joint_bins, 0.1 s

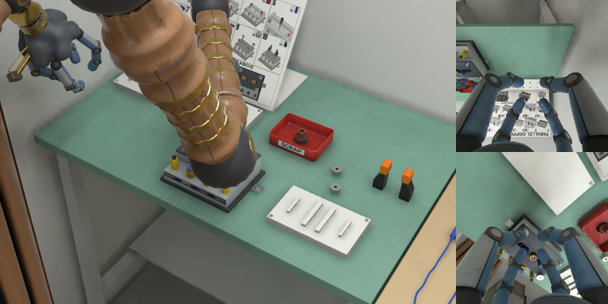R joints 9 21 -56 88 18 -100 129, 557 61 111, 0 0 -100, 15 -99 0, 37, tips 0 -29 179, 29 0 179, 0 28 179, -28 0 179. L joints 9 -37 3 144 3 -79 -48, 380 304 221, 46 6 -88, -72 61 -33, 50, tips 0 35 179, 35 0 179, 0 -35 179, -34 0 179. Torso joints 645. Base. Camera -348 -800 1102, 56 50 -66, 67 -74 0

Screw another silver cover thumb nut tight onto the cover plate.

134 129 125 128 129 127 111 49 128 128 128 128 128 128 128 128 128 128 128 128 128 128 128 128 128 128 128 64 128 128 128 128 128 128 128 128 128 128 128 128 127 128 128 128
